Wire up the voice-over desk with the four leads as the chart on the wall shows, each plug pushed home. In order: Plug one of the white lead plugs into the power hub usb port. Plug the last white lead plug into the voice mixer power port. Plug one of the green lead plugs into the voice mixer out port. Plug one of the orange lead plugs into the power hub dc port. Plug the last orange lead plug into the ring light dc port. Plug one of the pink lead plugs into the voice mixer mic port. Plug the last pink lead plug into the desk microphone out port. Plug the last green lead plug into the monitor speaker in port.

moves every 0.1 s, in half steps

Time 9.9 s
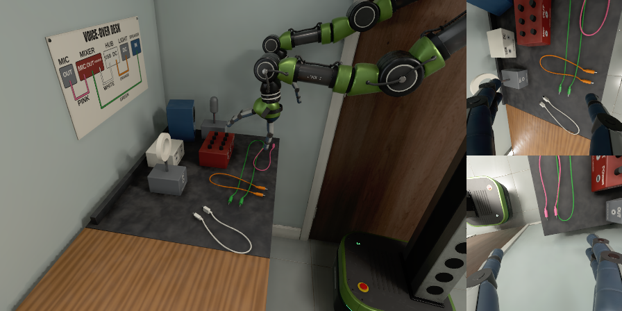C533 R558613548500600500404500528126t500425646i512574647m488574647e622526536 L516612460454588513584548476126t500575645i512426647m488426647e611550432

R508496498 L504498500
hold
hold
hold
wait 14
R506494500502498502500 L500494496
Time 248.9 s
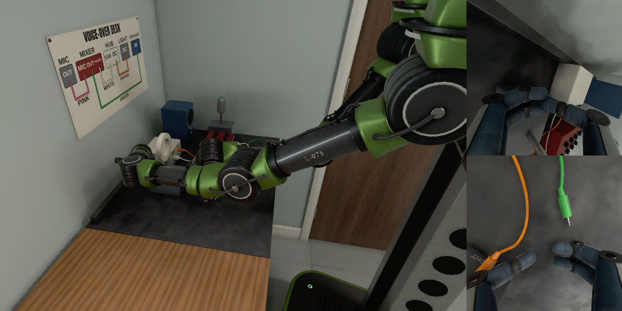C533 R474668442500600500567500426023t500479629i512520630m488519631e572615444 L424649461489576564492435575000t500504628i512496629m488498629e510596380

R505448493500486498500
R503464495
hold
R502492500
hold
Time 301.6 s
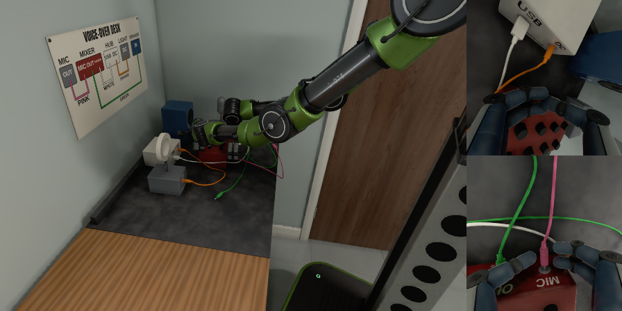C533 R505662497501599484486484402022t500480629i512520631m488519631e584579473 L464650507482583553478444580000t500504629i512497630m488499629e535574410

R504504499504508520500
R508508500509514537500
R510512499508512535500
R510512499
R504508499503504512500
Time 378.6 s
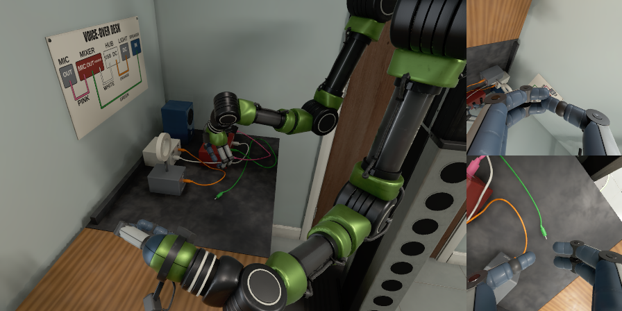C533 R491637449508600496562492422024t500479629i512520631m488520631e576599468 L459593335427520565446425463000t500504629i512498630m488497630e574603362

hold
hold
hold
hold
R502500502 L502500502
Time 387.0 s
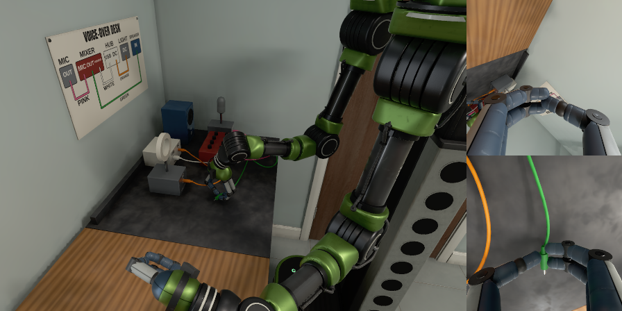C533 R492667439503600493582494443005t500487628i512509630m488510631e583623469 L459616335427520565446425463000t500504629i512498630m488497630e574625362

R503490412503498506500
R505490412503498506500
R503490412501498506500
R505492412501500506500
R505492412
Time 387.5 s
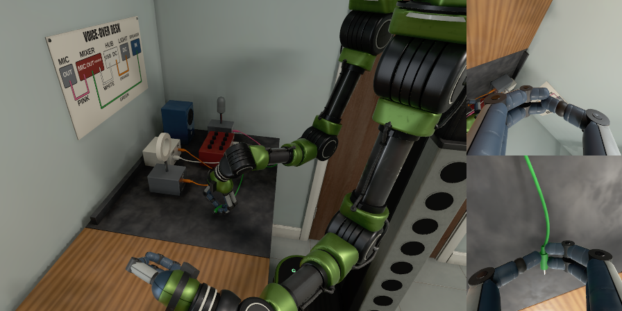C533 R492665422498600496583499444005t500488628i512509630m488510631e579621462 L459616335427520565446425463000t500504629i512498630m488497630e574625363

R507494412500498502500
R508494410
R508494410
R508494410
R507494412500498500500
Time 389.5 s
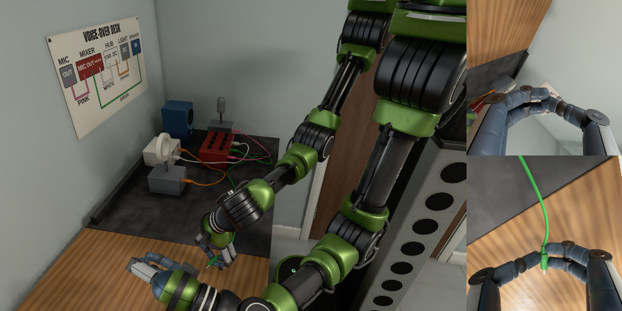C533 R491663371497600496583500444005t500488628i512509630m488510630e563601430 L459616335427520565446425463000t500504629i512498630m488497630e574625363

hold
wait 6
R487496515500502500500
R470494528500504500500
R455492538500508500500
R450492544500508500500
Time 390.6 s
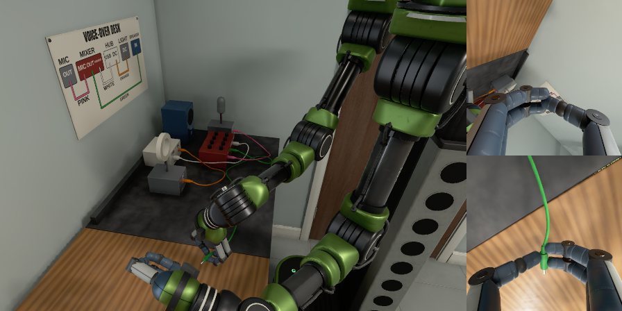C533 R487663374498600496581500442005t500488628i512509630m488510630e561601431 L459616335427520565446425463000t500504629i512498630m488497630e574625363

R456494550500508500500
R463494561500508502500
R479494577500510502500
R494494594500512502500
R507492605500514500500
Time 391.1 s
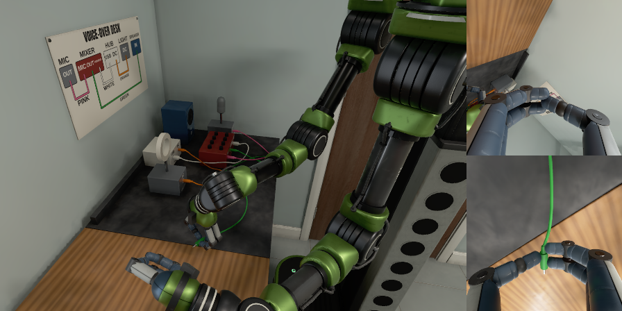C533 R481662388497600496578500437005t500488628i512509630m488510630e560604437 L459616335427520565446425463000t500504629i512498630m488497630e574625363

R515494612502514500500
R518494614502514500500
R518494614502512500500
R520492614500512500500
R525492612500512500500
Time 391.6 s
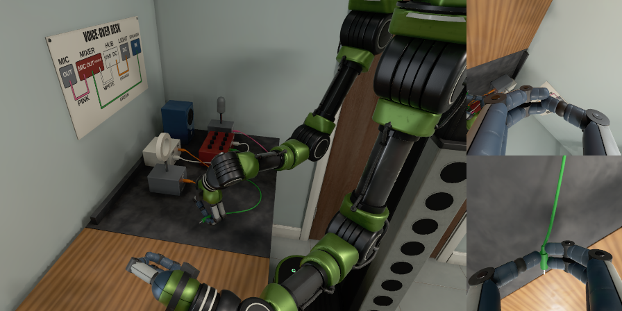C533 R485661409496600496572500430005t500488628i512509630m488510630e567614450 L459616335427520565446425463000t500504629i512498630m488497630e574625363

R531492611500512500500
R539492608500510500500
R543490606502510500500
R545488604502510500500
R547488604502510500500
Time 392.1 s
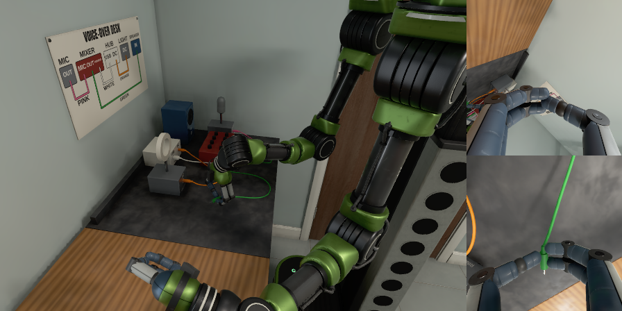C533 R492659430496600497567500425005t500488628i512509630m488510630e577621462 L459616335427520565446425463000t500504629i512498630m488497630e574625363

R547488604500510498500
R547488604500510498500
R547488604500510500500
R547488604502510500500
R545490604502512500500
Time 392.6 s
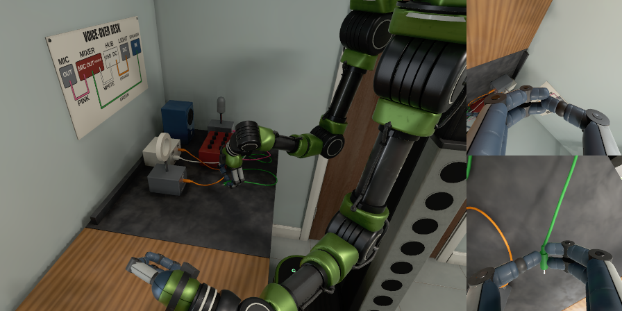C533 R501657450496600497561500421005t500488628i512509630m488510630e589625472 L459616335427520565446425463000t500504629i512498630m488497630e574625362

R543490602502514500500
R541490602500516500500
R541490602500516500500
R541490602500518500500
R541490602502518500500
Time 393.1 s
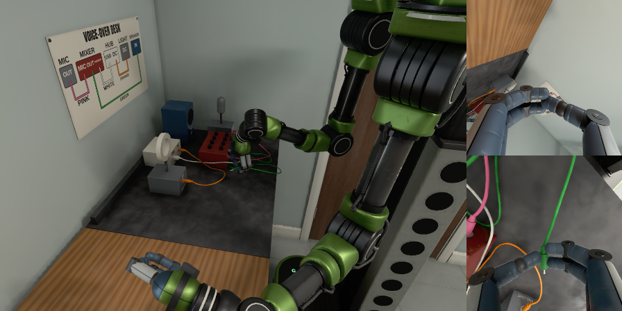C533 R509655469495600497553500415005t500488628i512509630m488510630e599626478 L459616335427520565446425463000t500504629i512498630m488497630e574625362

R541488602502518500500
R542488600502518500500
R542490600500518498500
R538492600500518500500
R534496599500520500500
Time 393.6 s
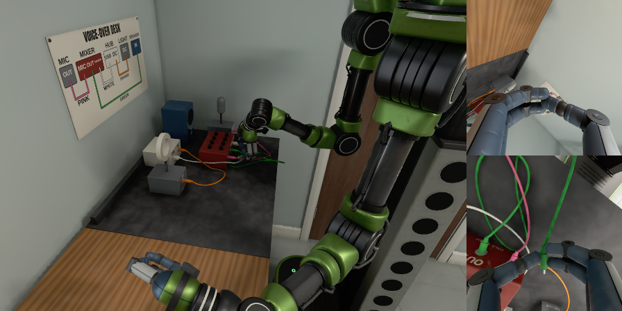C533 R517653488495600497542499409005t500488628i512509630m488510630e608626479 L459616336427520565446425463000t500504629i512498630m488497630e574625362

R528496597502522500500
R524498594502524500500
R522498592502524500500
R522496592502524500500
R524496592502524500500
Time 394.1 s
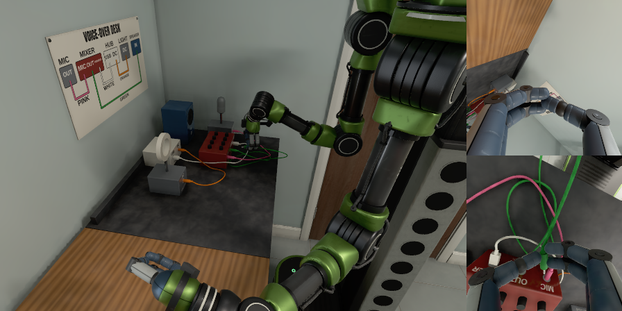C533 R522653506495600498527500404005t500488628i512509630m488510630e610626478 L459616336427520565446425463000t500504629i512498630m488497630e574625362

R522496592502526500500
R518496590502526500500
R513496587504526500500
R505494583508524503500
R495490580512524503500
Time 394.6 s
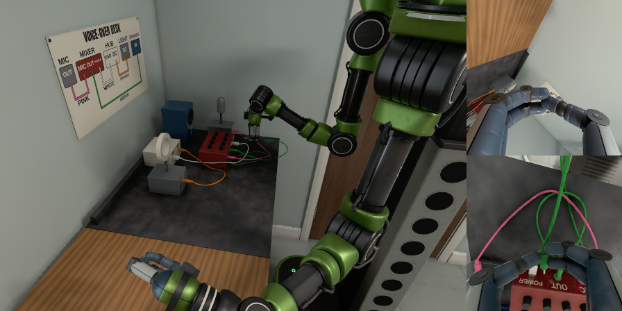C533 R524652522494600500512501401005t500488628i512509630m488510630e606626478 L459616336427520565446425463000t500504629i512498630m488497630e574625362

R490490575516524505500
R486490573518524506500
R484490571518524506500
R484490567516524505500
R490492551512518505500
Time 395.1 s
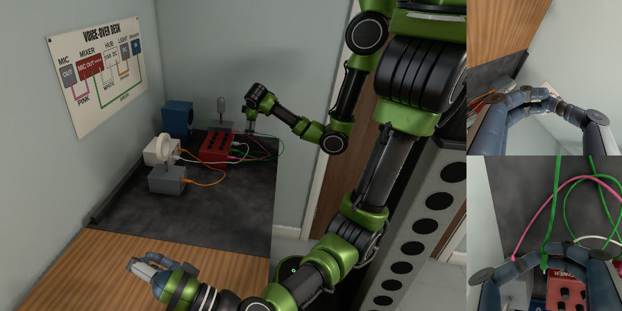C533 R521650537492599512495512401005t500488628i512509630m488510630e600626480 L459616336427520565446425463000t500504629i512498630m488497630e574625362

R495496530508510503500
hold
R502498504
hold
hold
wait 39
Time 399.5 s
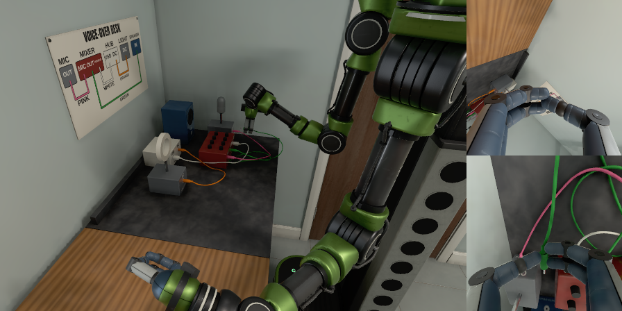C533 R521650540492599515492514401005t500488628i512509630m488510630e598626481 L459616336427520565446425463000t500504629i512498630m488497630e574625362

R484492499506502501500
R466488497512504503500
R450482496518504504500
R446480495520504504500
R444478497520504504500
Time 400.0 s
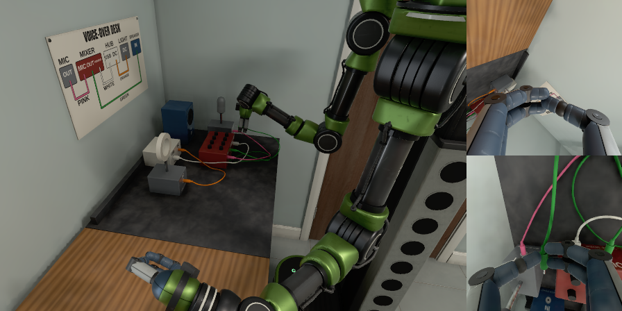C533 R513648540491597524489523403005t500488628i512509630m488510630e594626482 L459616336427520565446425463000t500504629i512498630m488497630e574625362

R444478497520506504500
R444478497520506504500
R444480497520504504500
R444482497518504504500
R444486497516504503500
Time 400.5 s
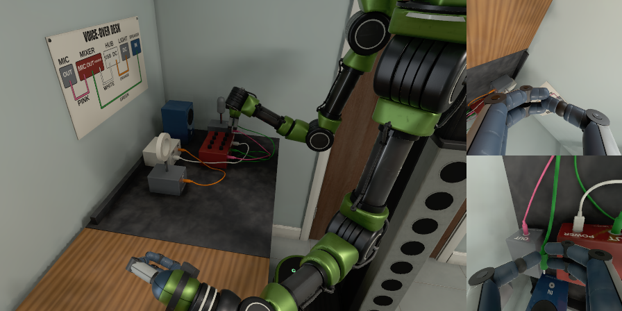C533 R503644540490593535486534407005t500488628i512509630m488510630e586625483 L459616336427520565446425463000t500504629i512498630m488497630e574625362

R444488497512502503500
R442492499508502503500
R442494501506500501500
R440494501504500500500
R442494503
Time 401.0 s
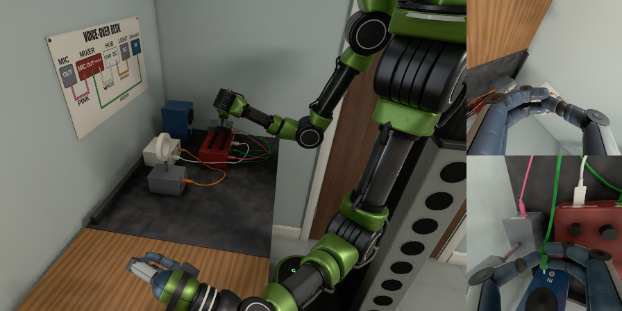C533 R491643540490591541485540410005t500488628i512509630m488510630e576622484 L459616336427520565446425463000t500504629i512498630m488497630e574625362

R442494503
R445498507498498500500
R445500509494498499500
R449502514492498499500
R448504516490498499500
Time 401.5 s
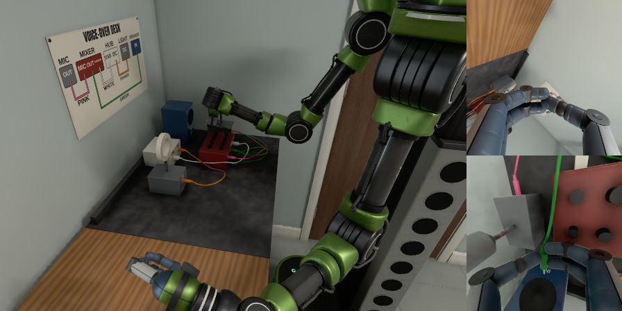C533 R480643542491592539485538409005t500488628i512509630m488510630e566618486 L459616336427520565446425463000t500504629i512498630m488497630e574625363

R450506516488496499500
R452508518486496499500
R456510518484498499500
R462514521482498498500
R466516521480500500500
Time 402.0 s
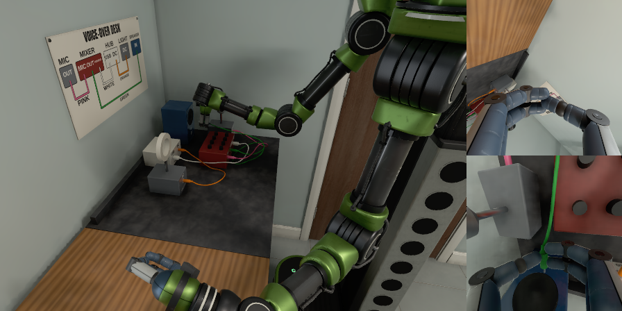C533 R470645545491595530487529405004t500488628i512509630m488510630e557613490 L459616336427520565446425463000t500504629i512498630m488497630e574625363

R470520522480500500500t500502499i500498499m500497499
R472520522480500500500t500502499i500498499
R476520522482500500500t500503499
R483514517486500499500i500497499m500496498
Rt500503499
